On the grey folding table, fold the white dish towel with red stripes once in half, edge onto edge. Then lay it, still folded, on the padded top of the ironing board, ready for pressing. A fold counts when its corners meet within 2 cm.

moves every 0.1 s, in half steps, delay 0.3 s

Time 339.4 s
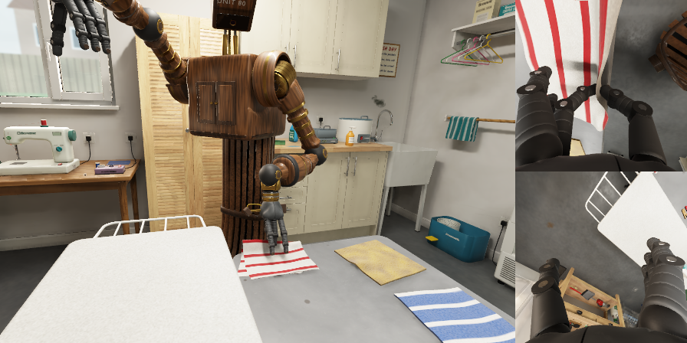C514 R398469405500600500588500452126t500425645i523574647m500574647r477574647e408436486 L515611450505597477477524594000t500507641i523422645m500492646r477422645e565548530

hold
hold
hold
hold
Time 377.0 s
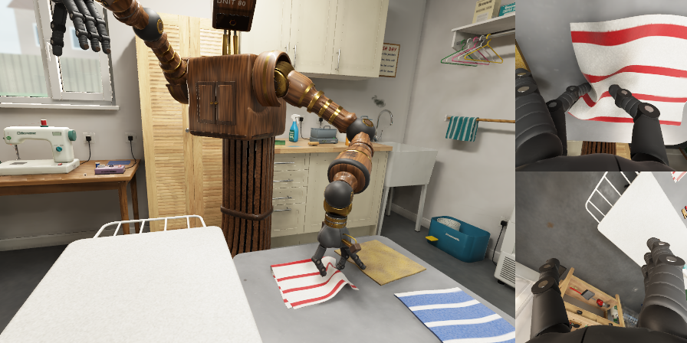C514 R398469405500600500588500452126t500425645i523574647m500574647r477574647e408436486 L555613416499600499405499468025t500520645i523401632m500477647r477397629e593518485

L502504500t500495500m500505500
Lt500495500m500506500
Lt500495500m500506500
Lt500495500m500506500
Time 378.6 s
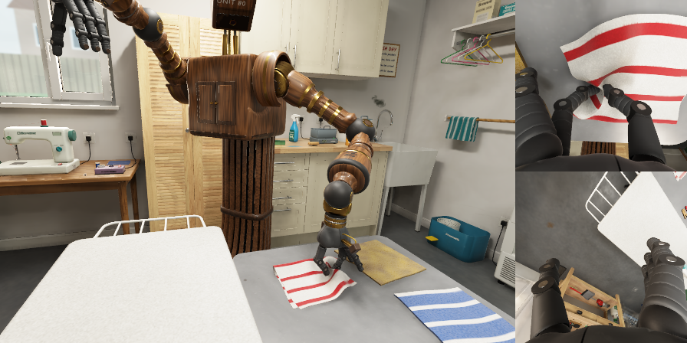C514 R398469405500600500588500452126t500425645i523574647m500574647r477574647e408436486 L555613416499600499405499468001t500509644i523408637m500491646r477404635e593518485

L500484502i500507504r500504502
L498468500502502498500i500507504r500505503
L492454497r500505503
L490448497r500505503
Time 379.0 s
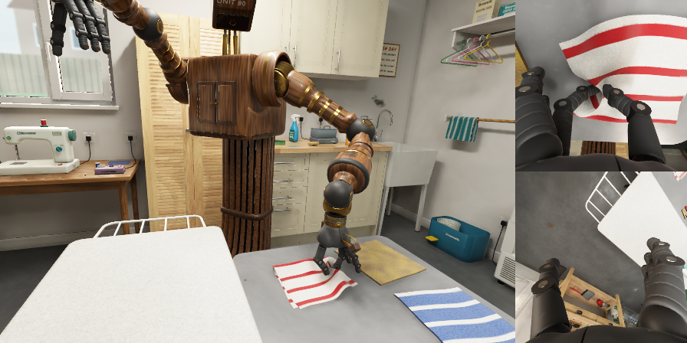C514 R398469405500600500588500452126t500425645i523574647m500574647r477574647e408436486 L555612416499600500405499468000t500509644i523416642m500491646r477411640e593518485

L490448497
L492458499r500502501
L494478499
hold
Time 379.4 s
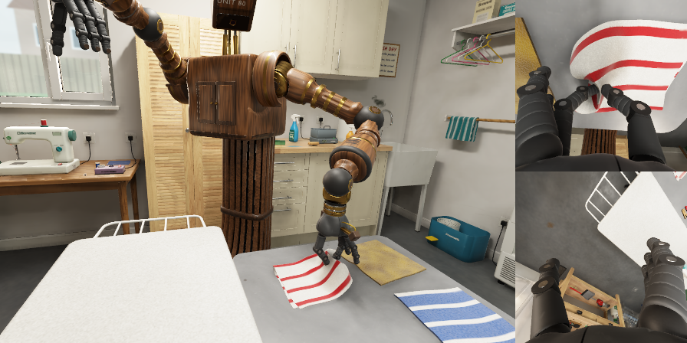C514 R398469405500600500588500452126t500425645i523574647m500574647r477574647e408436486 L554602415500600500405500469000t500508644i523421645m500491646r477417643e597507479

Lr500501500
hold
Lr500501500
Lr500502501
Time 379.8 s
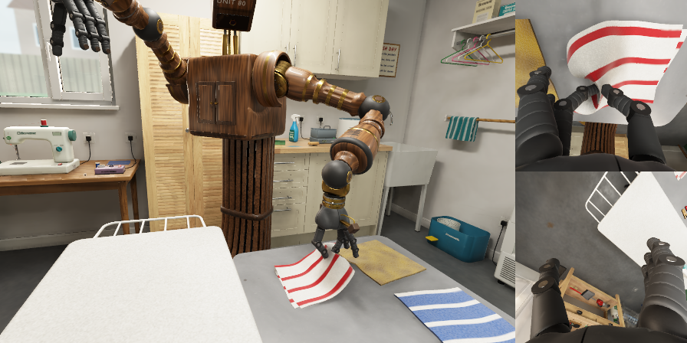C514 R398469405500600500588500452126t500425645i523574647m500574647r477574647e408436486 L553598415500600500405500469000t500508644i523421645m500491646r477418644e598498475

L504502501500500498500r500503501
L513508496501500494500
L519516494501500490500
L518524500504500486500
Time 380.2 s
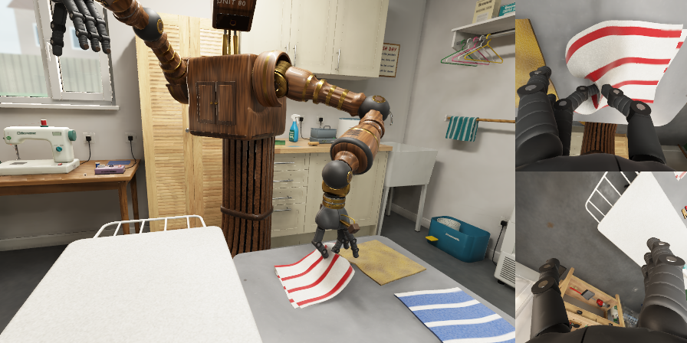C514 R398469405500600500588500452126t500425645i523574647m500574647r477574647e408436486 L553598415500600501405500469000t500508644i523421645m500491646r477420644e598499475

L511526507504500486500
L504526515501500490500
L497526520501500494500
L495524522501500494500
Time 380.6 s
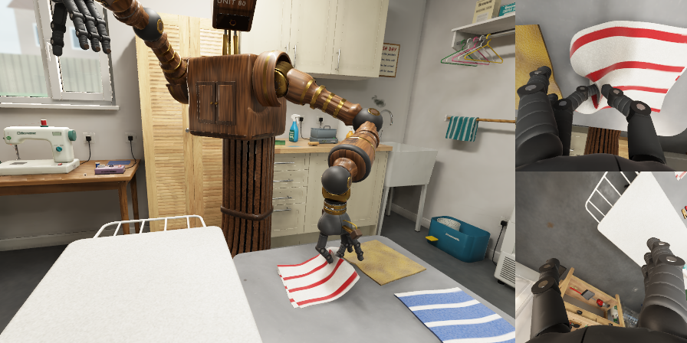C514 R398469405500600500588500452126t500425645i523574647m500574647r477574647e408436486 L556603415507600503405508469000t500508644i523422645m500491646r477423645e596509479

L496520518501500494500
L499512510
L499504504
hold
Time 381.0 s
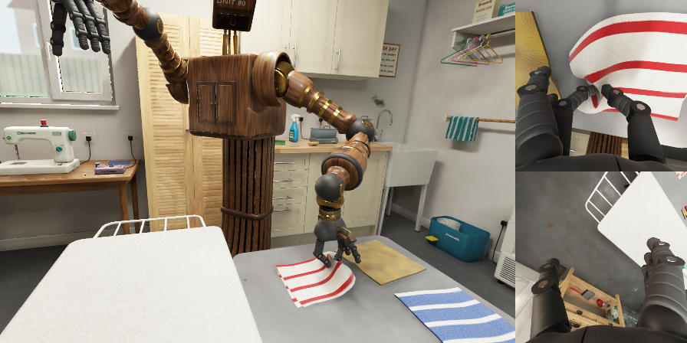C514 R398469405500600500588500452126t500425645i523574647m500574647r477574647e408436486 L556608419513599504406513469000t500508644i523422645m500491646r477423645e592519484

hold
L498504504499500508500
L497510508496500514500
L497512508496498518500
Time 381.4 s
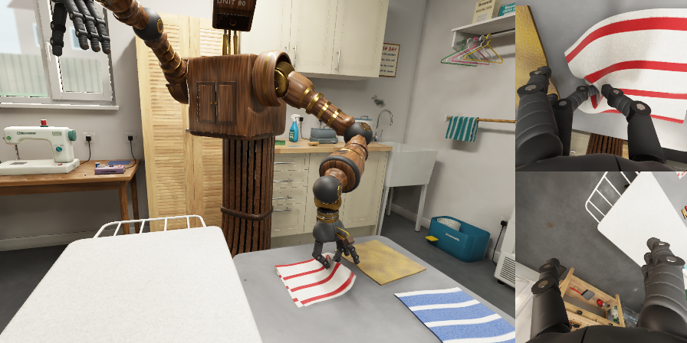C514 R398469405500600500588500452126t500425645i523574647m500574647r477574647e408436486 L556609420513599504406514469000t500508644i523422645m500491646r477423645e591521485

L495512507496498516500
L498508504497500510500
hold
R500498502
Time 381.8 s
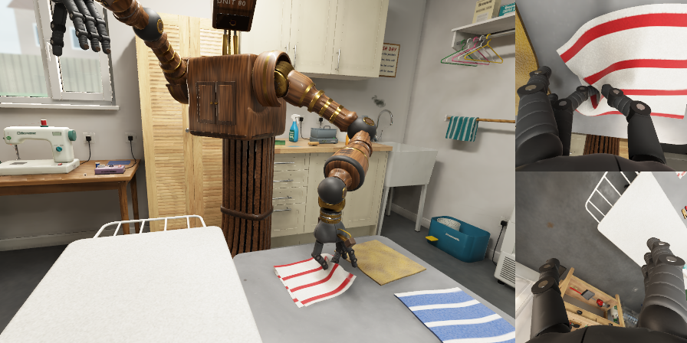C514 R398469405500600500588500452126t500425645i523574647m500574647r477574647e408436486 L555611421503600502405504468000t500508644i523422645m500491646r477422645e594517485

L500500502
hold
L500500500
hold
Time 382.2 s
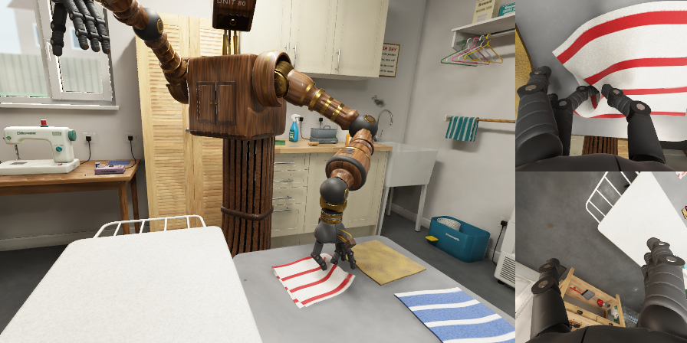C514 R398468405500600500588500452126t500425645i523574647m500574647r477574647e408436486 L554612421501600500405501469000t500508644i523422645m500491646r477423645e595514485

R502500502
hold
hold
R498500502
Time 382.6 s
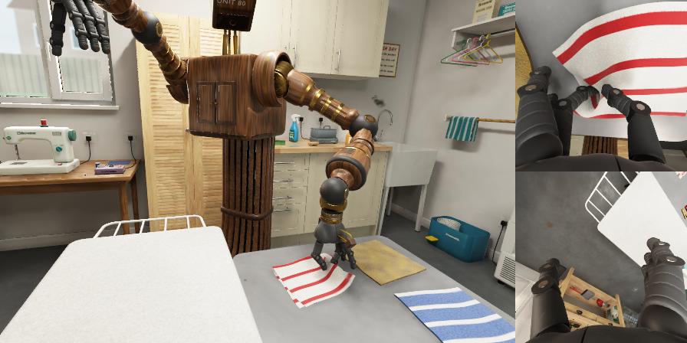C514 R398469404500600500588500452126t500425645i523574647m500574647r477574647e407439485 L554612421501600500405501468000t500508644i523422645m500491646r477423645e595514485

L500502500
L500504500
L500504500
hold
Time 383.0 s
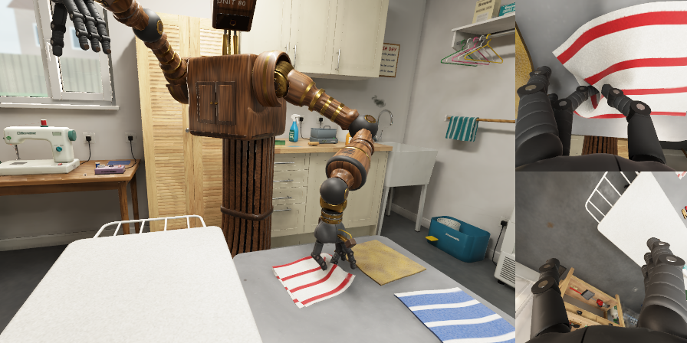C514 R398469405500600500588500452126t500425645i523574647m500574647r477574647e408437486 L554612421501600500405501469000t500508644i523422645m500491646r477423645e595514485

hold
hold
hold
hold
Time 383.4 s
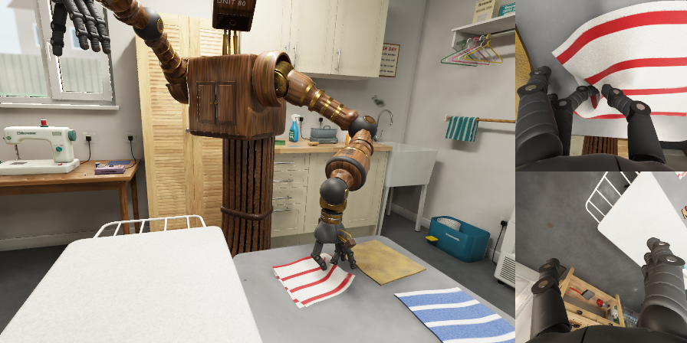C514 R398469405500600500588500452126t500425645i523574647m500574647r477574647e408436486 L554612421501600500405501469000t500508644i523422645m500491646r477423645e595515486

Lt500490495i500498499m500518491r500497499
Lt500507500i500489494m500500498r500488494
L500502500t500526501i500482489m500478501r500482490
L498502500t500532501i500484490m500470501r500486492
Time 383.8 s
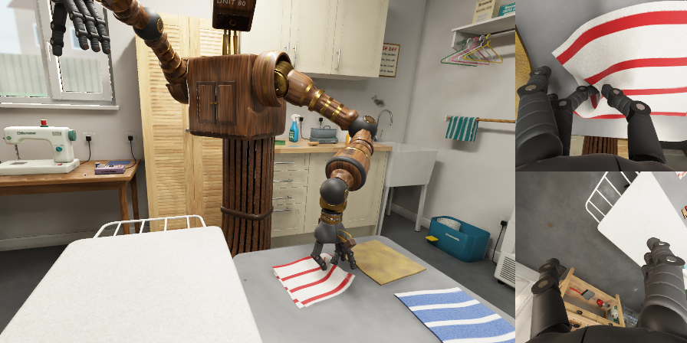C514 R398469405500600500588500452126t500425645i523574647m500574647r477574647e408436486 L554612421501600500405501469000t500508644i523422645m500491646r477422645e595515486

Lt500528500i500488491m500472501r500488491
L498500500t500522499i500491493m500485500
Lt500516499i500496496m500495500
L498500500t500510499r500496497
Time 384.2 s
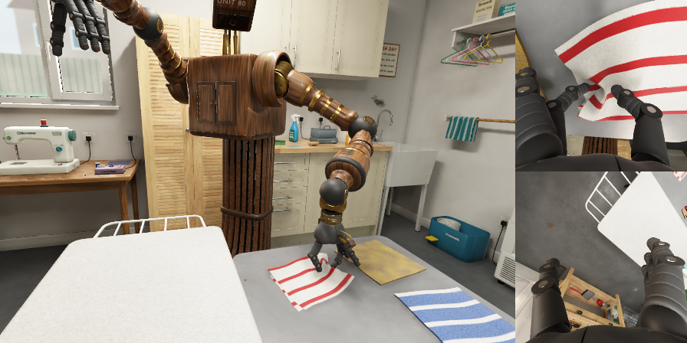C514 R398469405500600500588500452126t500425645i523574647m500574647r477574647e408436486 L554612421501600500405501469042t500529645i523404635m500470647r477405636e595516486

Lt500499500i500496496
L498502500t500495501i500498498
Lr500497497
L498502502t500496500
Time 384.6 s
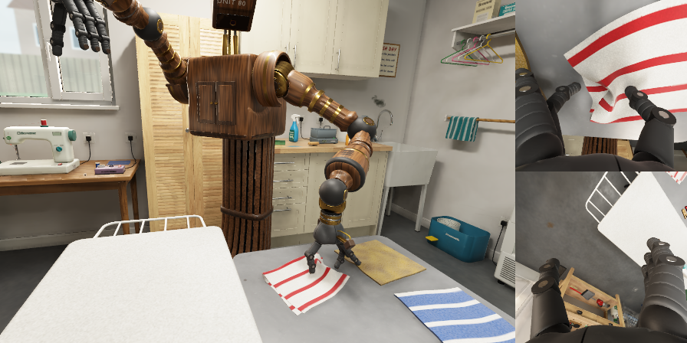C514 R398469405500600500588500452126t500425645i523574647m500574647r477574647e408436486 L554613421501600500405501469068t500547644i523402633m500461647r477402633e594516486

Lt500497500i500498498r500498498
L500502500t500497500
hold
L500502500
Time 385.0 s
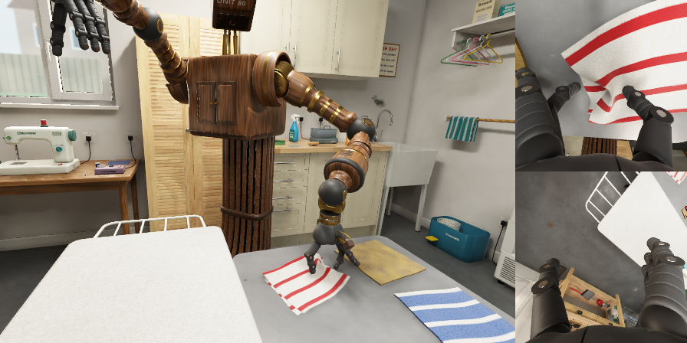C514 R398469405500600500588500452126t500425645i523574647m500574647r477574647e408436486 L553613421501600500405501469063t500542645i523403634m500461647r477398630e594517486

Lt500498500
L500502500t500498500i500495496
L498502500
hold
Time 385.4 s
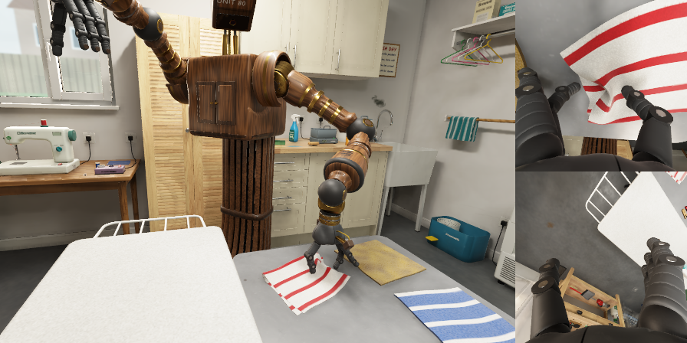C514 R398469405500600500588500452126t500425645i523574647m500574647r477574647e408436486 L553613421501600500405501469063t500541645i523405635m500461647r477398629e594518486

Li500496496
R498498500 Li500497497
Li500497497
hold
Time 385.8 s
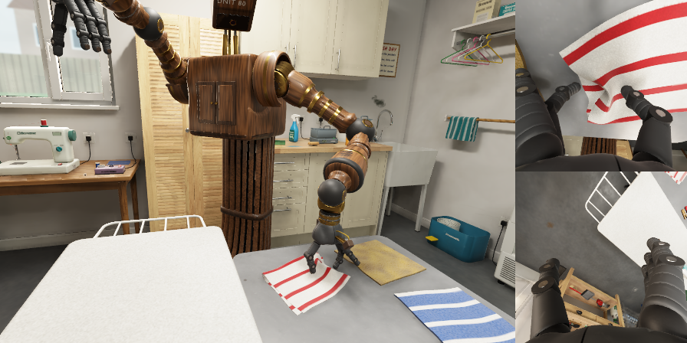C514 R398469405500600500588500452126t500425645i523574647m500574647r477574647e408435486 L553613421501600500405501468061t500540645i523400632m500461647r477398629e594518487

Lt500501501
hold
hold
L500496500500498500500t500511500m500493500
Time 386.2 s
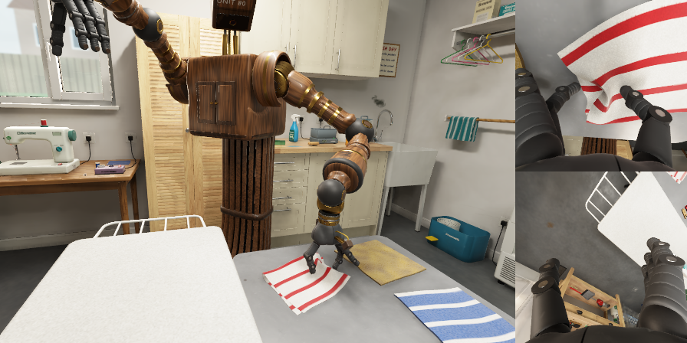C514 R398469405500600500588500452126t500425645i523574647m500574647r477574647e408436486 L552613421501600500405501469060t500539645i523401632m500461647r477398629e593519487

L498490498500496500500t500522500m500484500
L495488495500492500500t500528499m500480500
L493486493500488500500t500517499
L493490493498488500500t500507499
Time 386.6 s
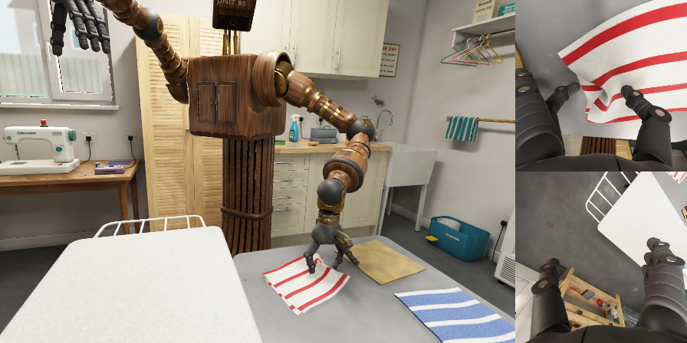C514 R398469405500600500588500452126t500425645i523574647m500574647r477574647e408436486 L552612420500600500405500468068t500543645i523401632m500458647r477398629e593518486

L493494493498488500500
L491496493500486500500
R500500500 L491498493500488500500i500496496
L491500493500488500500
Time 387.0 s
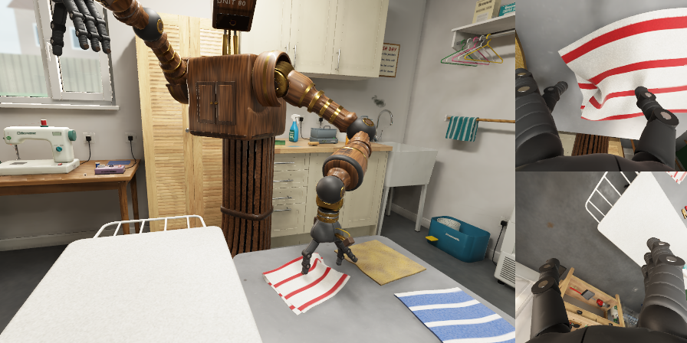C514 R398469405500600500588500452126t500425645i523574647m500574647r477574647e408436486 L551610419500600500408500460104t500562645i523401632m500441647r477398629e593517485

L493500493500488500500
L493498493500488500500
L493500493500486500500
L493502493500486500500
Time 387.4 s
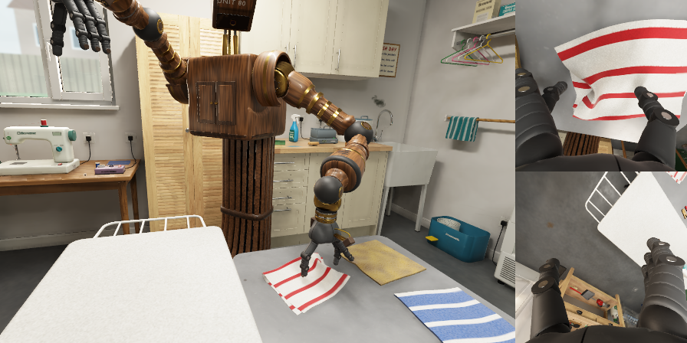C514 R398469405500600500588500452126t500425645i523574647m500574647r477574647e408436486 L549610417500600500413500451104t500562645i523401632m500440647r477398629e592520485

L491504493500488500500
L491506493500488500500
L491506493500488500500
L495506495500490500500
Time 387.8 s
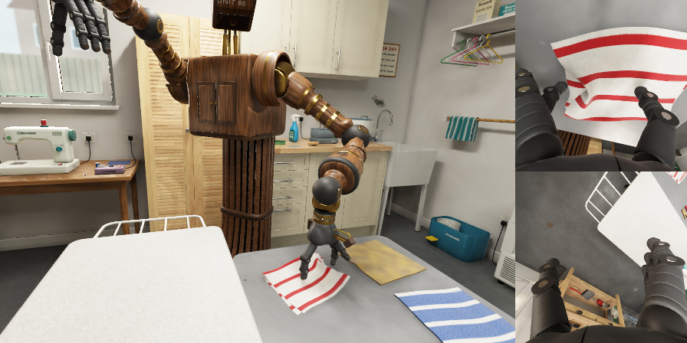C514 R398469405500600500588500452126t500425645i523574647m500574647r477574647e408436486 L547610416500600500418500443104t500562645i523401632m500440647r477398629e589523485

L496506498500494500500
hold
L500502498
R500500500
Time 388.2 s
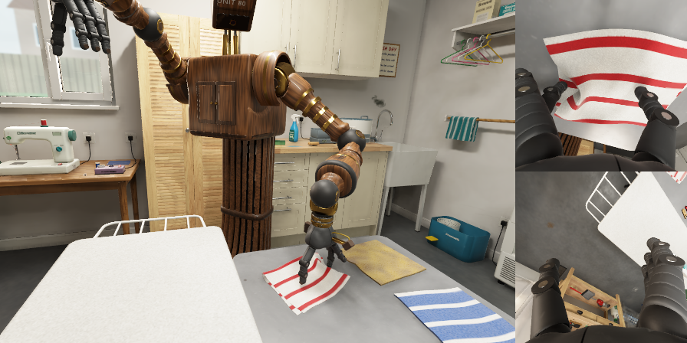C514 R398469405500600500588500452126t500425645i523574647m500574647r477574647e408436487 L546612414500600500423500437104t500562645i523401632m500440647r477398629e586528485

hold
hold
R499498504
hold
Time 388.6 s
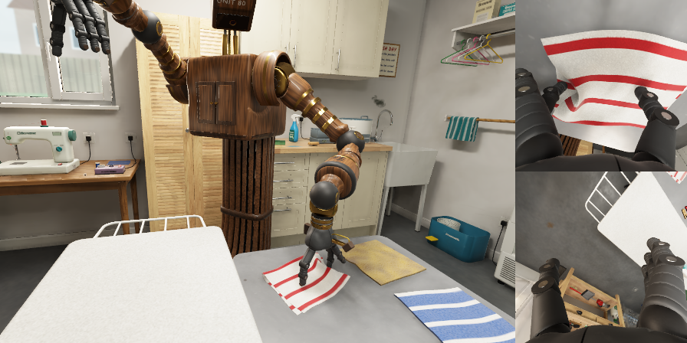C514 R398469405500600500588500452126t500425645i523574647m500574647r477574647e407438485 L545612414500600500423501436104t500562645i523401632m500440647r477398629e585529485

hold
hold
L500502500
hold
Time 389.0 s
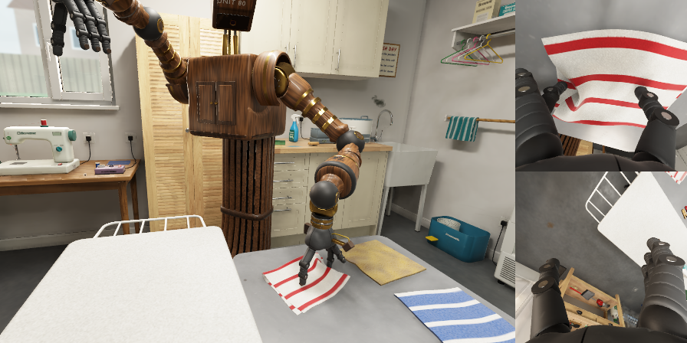C514 R398469405500600500588500452126t500425645i523574647m500574647r477574647e408435487 L545612414500600500423500436104t500562645i523401632m500440647r477398629e585529485

R500498500 L500502502
hold
hold
hold
